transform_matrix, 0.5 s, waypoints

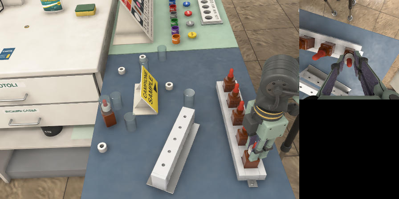R 468 229 94, 1 0 -100, -26 97 0, 26. Base. Camera 697 639 715, 5 -70 -71, -100 1 -8
matrix: -0.967 -0.256 0.006 0.468 -0.256 0.967 -0.001 0.229 -0.005 -0.003 -1.000 0.094; gripper: 0.026
base: 0.000 0.000 0.000

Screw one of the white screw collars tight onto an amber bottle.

matrix: -0.995 0.100 0.000 0.467 0.100 0.995 0.000 0.229 0.000 0.000 -1.000 0.093; gripper: 0.021
